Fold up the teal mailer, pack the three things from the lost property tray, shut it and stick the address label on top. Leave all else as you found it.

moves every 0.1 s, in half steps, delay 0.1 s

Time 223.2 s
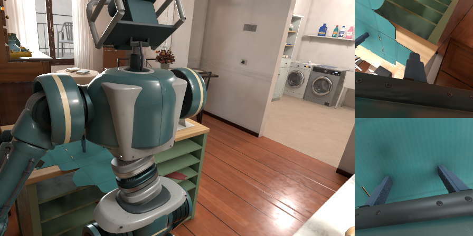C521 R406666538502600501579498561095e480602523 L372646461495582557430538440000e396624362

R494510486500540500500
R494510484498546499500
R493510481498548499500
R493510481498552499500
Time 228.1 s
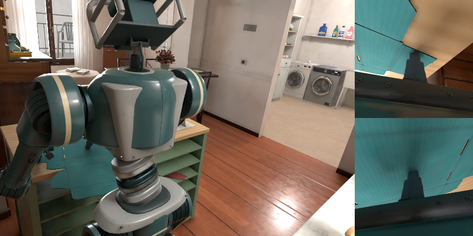C521 R397665536457590510428473436000e488625500 L352664499470588536424501435000e387625407

hold
hold
R503506490 L482506526503500503500
R505504483 L466506550507500506500
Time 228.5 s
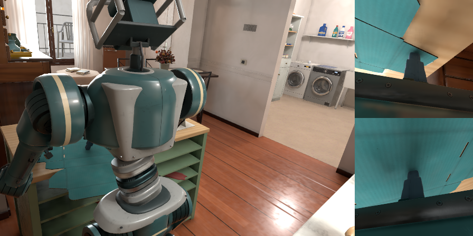C521 R397665535457590510428473436000e488626500 L350664501469587538424501435000e387625408

R506506479 L464506564508500507500
R506508479 L470506566508500507500
R506508479 L477508568508500507500
R506508479 L486508569508500507500
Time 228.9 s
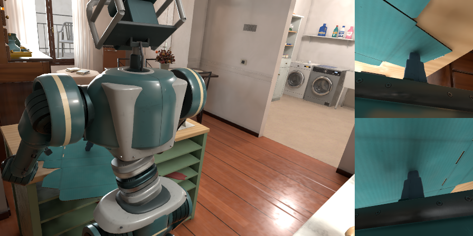C521 R398665531457590511428473436000e490627498 L343663514465583542424501435000e386621418

R508508479 L492508569507500506500
R508508481 L499506566507500506500
R505508483 L504506562505500504500
R505508483 L508508557503500503500
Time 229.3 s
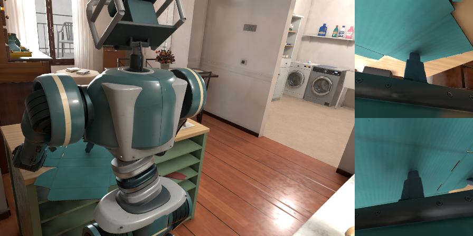C521 R400664528457590511428473436000e491628496 L342663527461579546424501435000e388616430

R505508485 L511508547502500501500
R504508487 L509506538
L503496518
L497482495
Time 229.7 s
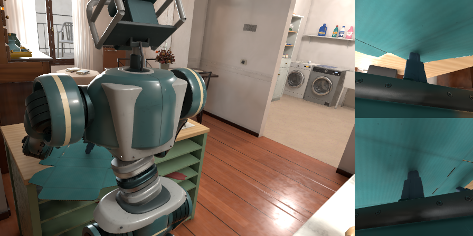C521 R401665525457590511428473436000e492629495 L343663536460579547424501435000e390611440

L497466455
L505460422499500498500
L510462405497500497500e477546403
L540472389492500493500e487542398
